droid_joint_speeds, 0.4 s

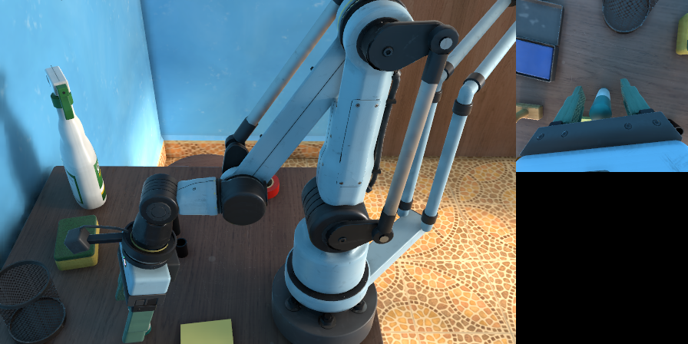R joints -50 -3 147 5 72 164, 170 232 47, 14 30 -95, 91 -42 0, 64. Camera -268 399 670, 55 -53 -64, -70 -72 0

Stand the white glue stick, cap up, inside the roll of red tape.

[0.00, 0.03, 0.03, 0.00, 0.00, 0.00, 0.74]
